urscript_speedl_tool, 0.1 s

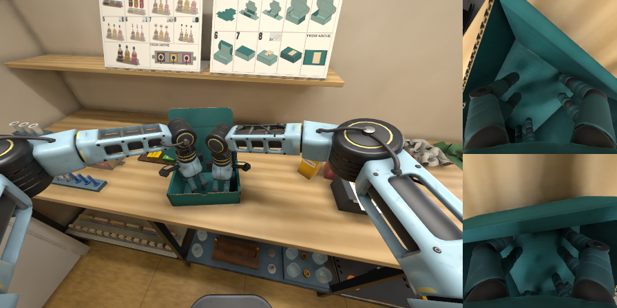R -30 482 345, 0 100 0, -11 0 -99, 58, tips 18 -37 131, 19 37 131, -19 37 131, -19 -37 131. L -140 467 344, -1 100 -1, -60 0 80, 58, tips 18 36 131, 19 -39 131, -19 -39 131, -19 38 131. Base. Head 0 43. Camera 499, 0 68 73, 100 0 0

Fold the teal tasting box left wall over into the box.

speedl(in_tool([0.005, 0.002, -0.002, 0.00, 0.00, 0.00]), a=5) # right
rq_move(117) # right
set_thumb([0.000, 0.000, 0.000]) # right
set_index([0.000, 0.000, 0.000]) # right
set_middle([0.000, 0.000, 0.000]) # right
set_ring([0.000, 0.000, 0.000]) # right
speedl(in_tool([0.050, 0.019, 0.025, -0.09, 0.16, 1.23]), a=5) # left
rq_move(103) # left
set_thumb([0.000, 0.000, 0.000]) # left
set_index([0.000, 0.000, 0.000]) # left
set_middle([0.000, 0.000, 0.000]) # left
set_ring([0.000, 0.000, 0.000]) # left
set_base([0.000, 0.000, 0.00])
set_head([0.00, 0.00])
